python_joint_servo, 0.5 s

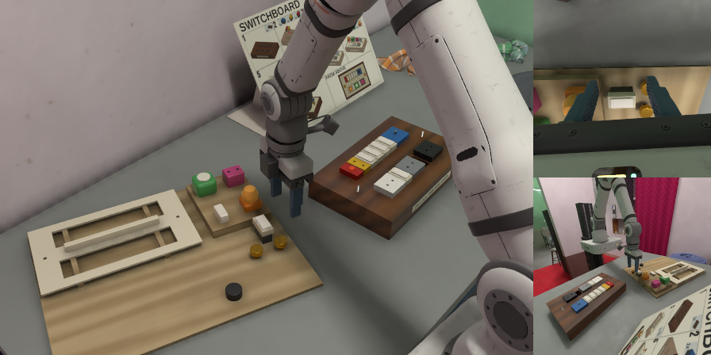R joints 11 40 110 0 30 -89, 556 -96 84, 0 0 -100, -98 21 0, 59. Torso joints 554. Base. Camera -36 465 788, 59 -51 -62, -66 -75 -1
arm.servo_j([0.190, 0.704, 1.913, -0.007, 0.526, -1.546])
arm.gripper.move(0.059)
torso.move(0.554)
base.move(0.000, 0.000, 0.000)

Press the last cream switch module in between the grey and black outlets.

arm.servo_j([0.101, 0.751, 1.884, 0.007, 0.504, -1.417])
